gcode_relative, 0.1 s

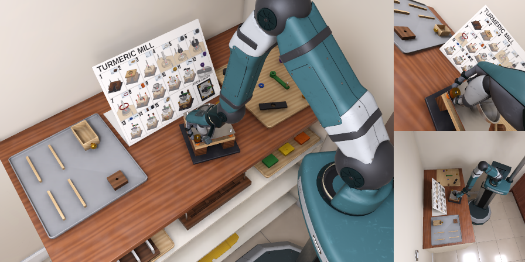R 362 -343 103, 0 0 -100, 64 -77 0, 4, tips 5 33 124, 26 59 126, 6 44 70. Base. Camera 430 361 1029, -6 -62 -78, -99 11 -1

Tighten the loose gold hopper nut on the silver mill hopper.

G91 G1 X0.0 Y0.0 Z0.0 A0.0 B0.0 C0.0 S0.0
M100 (thumb) 1.3 0.1 -0.5
M100 (index) -1.5 0.0 -0.4
